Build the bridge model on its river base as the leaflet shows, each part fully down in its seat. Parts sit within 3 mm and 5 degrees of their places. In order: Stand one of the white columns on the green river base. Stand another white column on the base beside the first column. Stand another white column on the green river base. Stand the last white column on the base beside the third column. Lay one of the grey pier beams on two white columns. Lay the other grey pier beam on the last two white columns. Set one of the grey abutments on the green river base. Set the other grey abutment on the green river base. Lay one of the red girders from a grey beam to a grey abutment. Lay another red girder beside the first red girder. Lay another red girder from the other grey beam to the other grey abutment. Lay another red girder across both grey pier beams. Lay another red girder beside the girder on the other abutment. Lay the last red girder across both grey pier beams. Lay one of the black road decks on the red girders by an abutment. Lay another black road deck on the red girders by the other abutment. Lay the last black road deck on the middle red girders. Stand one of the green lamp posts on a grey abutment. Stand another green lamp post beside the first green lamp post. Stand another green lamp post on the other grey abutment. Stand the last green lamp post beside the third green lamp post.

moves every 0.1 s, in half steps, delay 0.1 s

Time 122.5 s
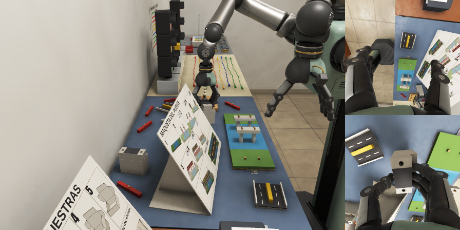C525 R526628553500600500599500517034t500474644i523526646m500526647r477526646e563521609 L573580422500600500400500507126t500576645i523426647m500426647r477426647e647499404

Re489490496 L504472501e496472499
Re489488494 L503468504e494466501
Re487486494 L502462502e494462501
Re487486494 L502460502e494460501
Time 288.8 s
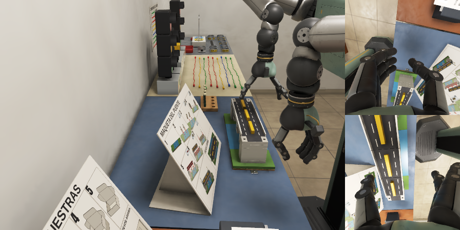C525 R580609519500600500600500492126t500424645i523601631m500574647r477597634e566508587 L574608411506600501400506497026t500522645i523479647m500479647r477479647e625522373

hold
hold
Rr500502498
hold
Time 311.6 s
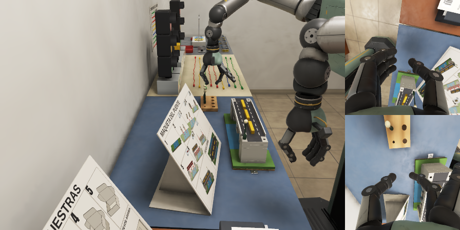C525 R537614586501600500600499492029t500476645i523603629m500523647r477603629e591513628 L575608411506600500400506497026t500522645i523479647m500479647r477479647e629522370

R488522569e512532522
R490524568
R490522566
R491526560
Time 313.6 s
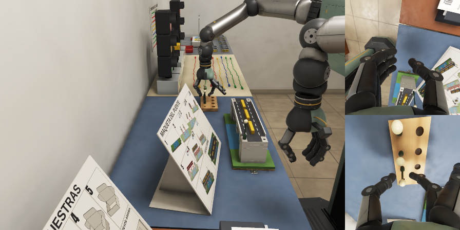C525 R532641613501600500600499492029t500476645i523603629m500523647r477603629e593533635 L575608411506600500400506497026t500522645i523479647m500479647r477479647e629521370

hold
hold
R502502500
R504506499500502502500
R504508499
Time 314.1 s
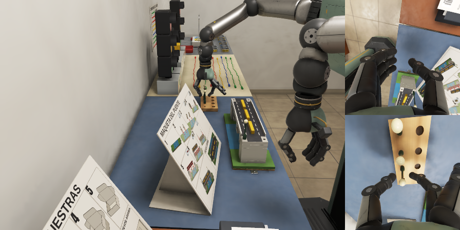C525 R532641612501600500600499492029t500476645i523603629m500523647r477603629e593533634 L575608411506600500400506497026t500522645i523479647m500479647r477479647e629521370

R504508499
R502506500
hold
R502500500
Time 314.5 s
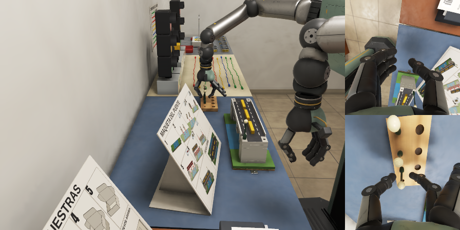C525 R532643612500600501600500491029t500476645i523603629m500523647r477603629e593534635 L575608411506600500400506497026t500522645i523479647m500479647r477479647e629521370

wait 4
Rt500504500m500497500
Rt500506500m500495500
hold
Rt500506500m500495500
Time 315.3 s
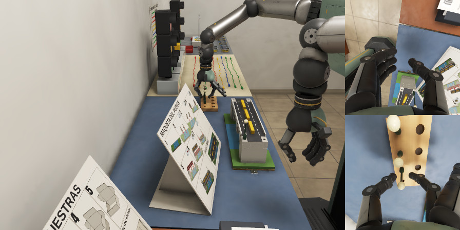C525 R532643612500600501600500491025t500479645i523603629m500521647r477603629e593534635 L575608411506600500400506497026t500522645i523479647m500479647r477479647e629521370

Rt500506500m500495500
Rt500505500m500495500
Rt500506500m500495500
Rt500506500m500495500
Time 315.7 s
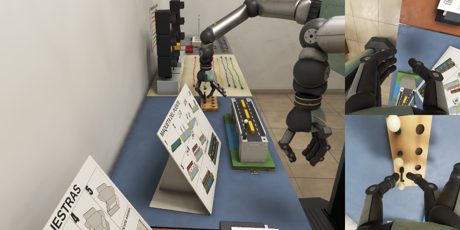C525 R532643612500600501600500491013t500485645i523603629m500515647r477603629e593534635 L575608411506600500400506497026t500522645i523479647m500479647r477479647e629521370

Rt500505500m500495500
Rt500506500m500495500
Rt500505500m500495500
Rt500503498i500499501m500496498
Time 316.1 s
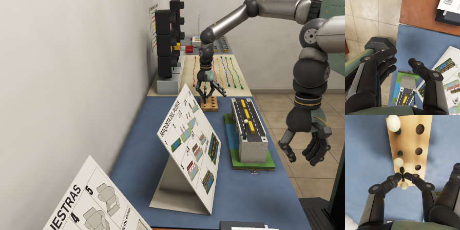C525 R532643612500600501600500491002t500490646i523603629m500510647r477603629e593534635 L575608411506600500400506497026t500522645i523479647m500479647r477479647e629521370

Rt500506497i500495504m500489495r500498502
Rt500509494i500494505m500484491r500494505
Rt500510495i500494505m500484492r500492507
Rt500511495i500494505m500484492r500493506
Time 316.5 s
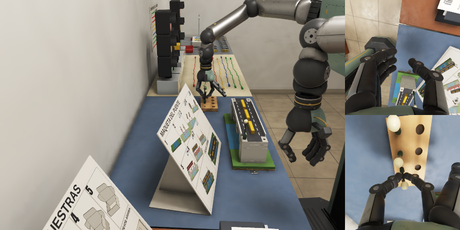C525 R532643612500600501600500491000t500491645i523600632m500509646r477601631e593534635 L575608411506600500400506497026t500522645i523479647m500479647r477479647e629521370

Ri500494505m500484493r500494505
Rt500507497i500493505m500489495r500493505
Rt500504499i500493504m500493498r500495503
Ri500495503r500498501
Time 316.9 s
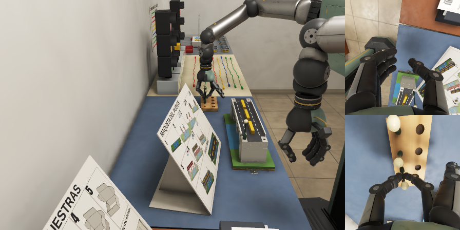C525 R532643612500600501600500491000t500492644i523592638m500509646r477591638e593534635 L575608411506600500400506497026t500522645i523479647m500479647r477479647e629521370

Ri500495503r500499500
Rt500505498i500495503m500492497r500497501
hold
Ri500498501r500495503
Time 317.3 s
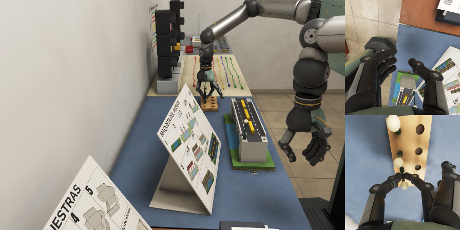C525 R532643612500600501600500491001t500491645i523585642m500509647r477588640e593534635 L575608411506600500400506497026t500522645i523479647m500479647r477479647e629521370

hold
hold
R500494500
R500490500
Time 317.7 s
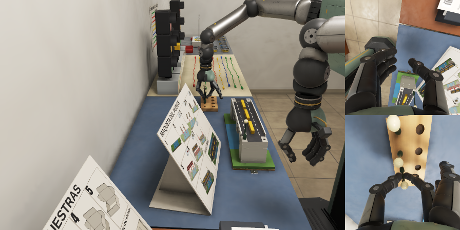C525 R532643612500600501600500491001t500491645i523584642m500509647r477584642e593534635 L575608411506600500400506497026t500522645i523479647m500479647r477479647e629521370

R502488500
R502486500
R502482500
R502480502
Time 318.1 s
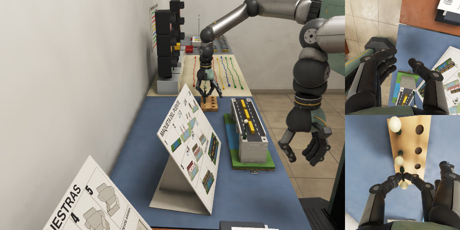C525 R532641612500600501600500491001t500491645i523584642m500509647r477584642e594533635 L575608411506600500400506497026t500522645i523479647m500479647r477479647e629521370

R502478502
R502474500
R502466500
R502460500
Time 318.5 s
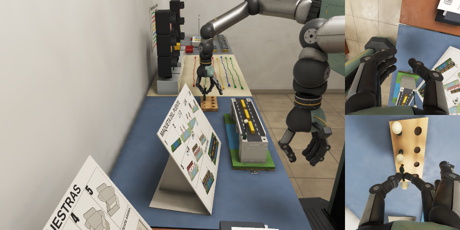C525 R532636612500600501600500491001t500491645i523584642m500509647r477584642e595531636 L575608411506600500400506497026t500522645i523479647m500479647r477479647e629521370

R502448498
R503438495500500498500
R507442483500502498500e499472494
R513454466499504496500
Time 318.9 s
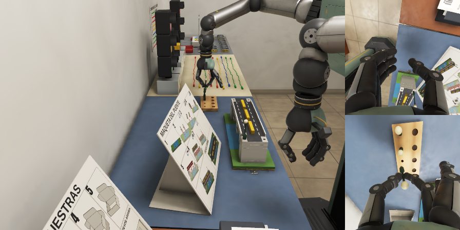C525 R532625612500600500600500492001t500491645i523584642m500509647r477584642e597527637 L575608411506600500400507497026t500522645i523479647m500479647r477479647e629521370

R519464451499504494500
R521470438499504494500
R522474434499506494500e478472475
R522476434499506494500e477468471
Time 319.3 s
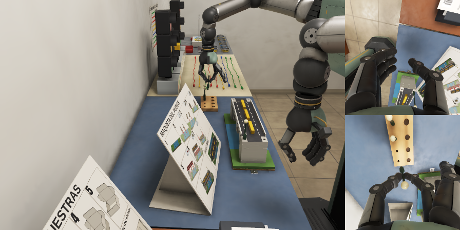C525 R535617602503600500599497488001t500491645i523584642m500509647r477584642e595523635 L575608411506600500400506497026t500522645i523479647m500479647r477479647e629522370

R522476434499506494500m500491496e477478471
R522478434499506494500t500506498i500498501m500490496r500499501e477478469
R520480434499506494500i500497501r500498501e479472467
R522484434497508496500t500505498m500492497e479480469
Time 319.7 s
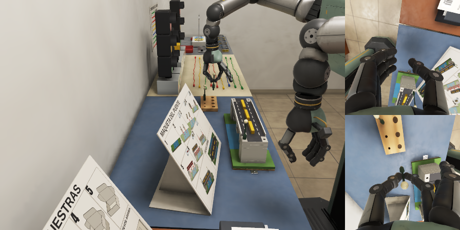C525 R541611585508600499598492483000t500491645i523584642m500509647r477584643e590515627 L575608410506600500400506497026t500522645i523479647m500479647r477479647e629522370

R524490434498508498500i500499500r500500499
R522496432500508498500i500502499r500501499
R523500430500508498500r500502499
R523498430500506500500
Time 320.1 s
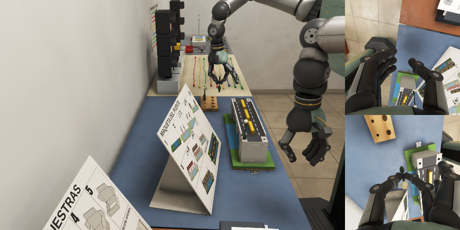C525 R545610572510600499597490478000t500491645i523582643m500509647r477582643e587514623 L575608410506600500400506497026t500522645i523479647m500479647r477479647e629522370

R522496432498506500500
R524496432498508500500
R524496432500508500500e473494460
R523496430500508500500e475492455
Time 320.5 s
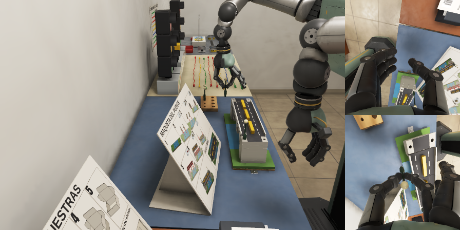C525 R550610556510600498596490472000t500491645i523583642m500509647r477584642e581514616 L575608410507600500400507497026t500522645i523479647m500479647r477479647e629522370

R523496430498508500500e475498457
R526494431498508500500i500501500e477498455
R524494432498508500500e480482447
R522498434500508500500e481480442
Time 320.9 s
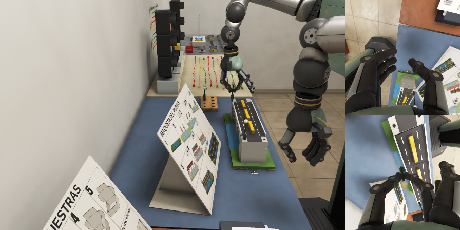C525 R555609540509600497594490466000t500491645i523584642m500509647r477584642e576512606 L575608410506600500400506497026t500522645i523479647m500479647r477479647e629522370

R522496434500508500500e481490444
R524498432498508500500e481500446
R524498432498508500500
R522496434500508500500
